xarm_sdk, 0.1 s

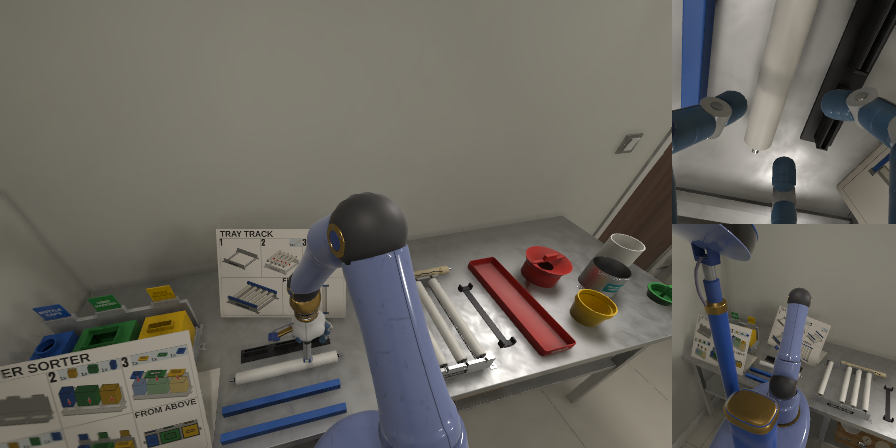R 435 107 89, 0 0 -100, 97 -24 0, 56, tips 0 -36 146, 31 18 146, -31 18 147. Base. Camera 24 131 827, 77 -18 -61, -23 -97 0
arm.set_servo_cartesian([435.3, 107.2, 89.0, -179.8, 0.3, 76.0])
arm.set_gripper_position(333)
arm.move_thumb(0.0, -35.6, 146.3)
arm.move_index(31.4, 17.9, 146.4)
arm.move_middle(-31.0, 18.0, 146.8)
base.move(0.0, 0.0, 0.0)

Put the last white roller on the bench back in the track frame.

arm.set_servo_cartesian([432.8, 149.5, 77.4, -179.9, 0.0, 85.0])
arm.move_thumb(0.0, -34.9, 146.4)
arm.move_index(31.0, 17.7, 146.3)
arm.move_middle(-30.9, 18.0, 146.9)
base.move(0.0, -0.1, 0.0)
